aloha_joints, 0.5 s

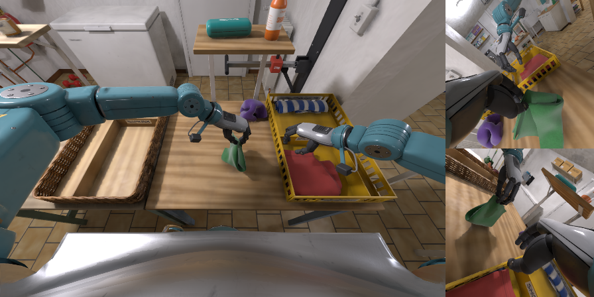R joints 33 78 -48 129 57 -35 16, 413 -242 153, 15 12 -98, 75 63 20, 35, tips 15 22 124, 21 72 125, 4 72 125. L joints 84 25 -96 98 92 -35 -19, 430 -53 155, 2 -17 -99, -7 98 -17, 2, tips 16 -40 123, 21 -57 125, 4 -58 125. Torso joints 339. Base. Head 0 57. Camera 127 0 581, 54 0 -84, 0 -100 0
[1.475, 0.432, -1.677, 1.713, 1.600, -0.617, -0.328, 0.02, 0.016, -0.040, 0.123, 0.021, -0.057, 0.125, 0.004, -0.058, 0.125, 0.583, 1.360, -0.836, 2.259, 1.000, -0.604, 0.271, 0.36, 0.015, 0.022, 0.124, 0.021, 0.072, 0.125, 0.004, 0.072, 0.125, 0.339, 0.000, 0.000, 0.000, 0.001, 1.000]

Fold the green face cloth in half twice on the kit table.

[1.312, 0.512, -1.636, 1.692, 1.669, -0.508, -0.568, 0.00, 0.017, -0.053, 0.118, 0.020, -0.047, 0.121, 0.005, -0.052, 0.122, 0.575, 1.384, -0.838, 2.251, 1.023, -0.567, 0.250, 0.36, 0.015, 0.023, 0.124, 0.021, 0.072, 0.125, 0.004, 0.071, 0.125, 0.339, 0.000, 0.000, 0.000, 0.001, 1.000]
